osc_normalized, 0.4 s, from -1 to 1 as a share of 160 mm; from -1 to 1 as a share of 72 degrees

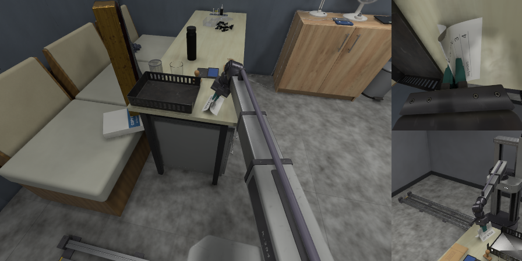R 796 246 801, 6 37 -93, -16 -91 -37, 2. Camera 32 187 1380, 66 14 -74, 21 -98 0

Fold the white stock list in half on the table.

[0.015, 0.085, 0.162, 0.209, -0.039, -0.001, 1.00]
